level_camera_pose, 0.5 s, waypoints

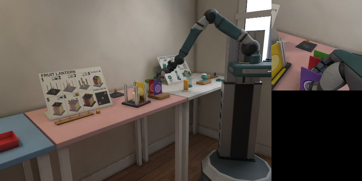R 151 320 1524, -40 85 -35, -66 0 75, 21, tips 15 29 125, 21 65 126, 5 64 125. Base. Camera 437, -1 24 97, 100 4 0
R538580631460585465434500575021t500500500i500500500m500500500 B500500500

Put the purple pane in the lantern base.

R537581631460585465434500575019t500503500i500497500m499499500
